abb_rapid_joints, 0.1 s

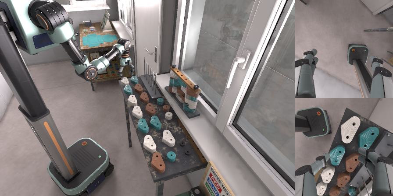R joints 12 -2 95 -2 -107 6, 478 -227 111, -1 0 -100, 99 -10 -1, 71, tips 0 -45 146, 12 44 147, -12 44 147. L joints 5 23 112 25 -115 99, 424 327 176, 0 0 -100, 0 -100 0, 126, tips 0 75 145, 12 -74 147, -12 -74 147. Torso joints 943. Base. Camera -295 -1039 782, 61 49 -62, 62 -78 0
T_ROB_R: MoveAbsJ [12.0,-1.8,94.5,-1.9,-106.8,5.6], vmax, fine, tool0;
T_ROB_R: g_MoveTo 71.2;
T_ROB_R: Set_thumb [0.0,-44.5,145.8];
T_ROB_R: Set_index [11.5,43.8,146.5];
T_ROB_R: Set_middle [-11.5,43.8,146.5];
T_ROB_L: MoveAbsJ [5.2,22.8,112.0,25.2,-115.2,99.2], vmax, fine, tool0;
T_ROB_L: g_MoveTo 126.1;
T_ROB_L: Set_thumb [0.0,75.1,145.4];
T_ROB_L: Set_index [11.5,-74.1,146.5];
T_ROB_L: Set_middle [-11.5,-74.1,146.5];
Set_torso [943.4];
Set_base [0.0,0.0,0.0];

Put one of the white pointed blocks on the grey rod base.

T_ROB_R: MoveAbsJ [13.0,-4.9,91.6,-4.7,-104.5,14.7], vmax, fine, tool0;
T_ROB_R: g_MoveTo 71.6;
T_ROB_R: Set_thumb [0.0,-44.8,145.9];
T_ROB_R: Set_index [11.5,44.2,146.5];
T_ROB_R: Set_middle [-11.5,44.2,146.5];
T_ROB_L: MoveAbsJ [5.2,22.8,112.0,25.3,-115.2,99.2], vmax, fine, tool0;
Set_base [0.0,0.1,0.0];
